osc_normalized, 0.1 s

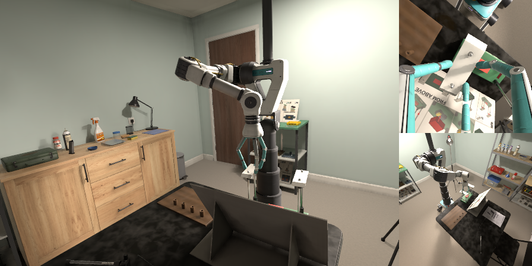R 393 97 944, -1 0 -100, -12 99 0, 53, tips 0 -37 199, 27 15 199, -26 16 199. Camera 1170 476 1307, -74 -64 -22, -64 76 -8

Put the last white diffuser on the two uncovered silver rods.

[0.007, 0.002, 0.004, 0.000, 0.000, 0.000, 0.57, 0.000, -0.026, 0.006, 0.009, 0.017, 0.004, -0.008, 0.023, 0.008]
